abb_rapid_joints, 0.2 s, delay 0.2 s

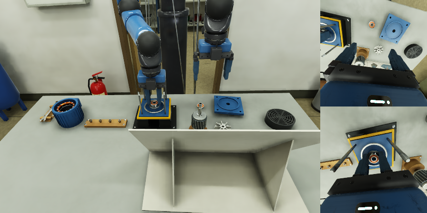R joints -20 8 81 0 -89 21, 462 -81 87, 0 0 -100, 2 100 0, 31. L joints -14 5 103 0 -108 14, 450 126 183, 0 0 -100, 0 100 0, 94. Torso joints 840. Camera 1042 -4 525, -78 -7 -63, -5 100 -6
T_ROB_R: MoveAbsJ [-19.5,8.1,81.4,-0.2,-89.5,20.9], vmax, fine, tool0;
T_ROB_R: g_MoveTo 30.9;
T_ROB_L: MoveAbsJ [-13.7,4.7,103.0,-0.1,-107.7,13.6], vmax, fine, tool0;
T_ROB_L: g_MoveTo 94.0;
Set_torso [840.1];

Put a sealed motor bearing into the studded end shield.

T_ROB_R: MoveAbsJ [-19.5,8.4,80.9,-0.2,-89.2,20.8], vmax, fine, tool0;
T_ROB_R: g_MoveTo 28.4;
